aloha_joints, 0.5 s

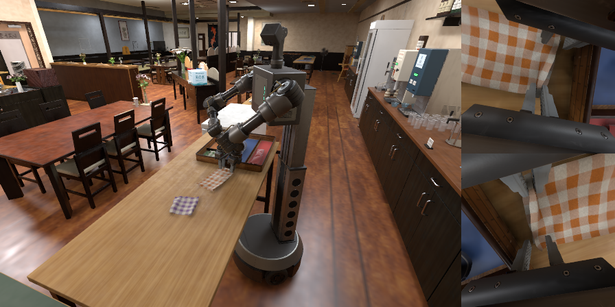R joints 58 21 -112 101 -60 -37 29, 338 -145 24, 2 2 -100, 67 74 3, 29. L joints 49 -8 -111 88 -65 -49 141, 274 -72 26, 14 -12 -98, -66 -75 0, 11. Torso joints 921. Base. Camera 533 1261 841, -16 -88 -45, -98 18 0
[0.864, -0.146, -1.944, 1.540, -1.142, -0.847, 2.459, 0.10, 1.010, 0.362, -1.960, 1.771, -1.048, -0.642, 0.503, 0.27, 0.921, 0.000, 0.000, 0.000]

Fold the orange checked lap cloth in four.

[0.864, -0.147, -1.944, 1.539, -1.143, -0.846, 2.459, 0.06, 1.001, 0.370, -1.961, 1.771, -1.032, -0.654, 0.494, 0.27, 0.921, 0.000, 0.000, 0.000]
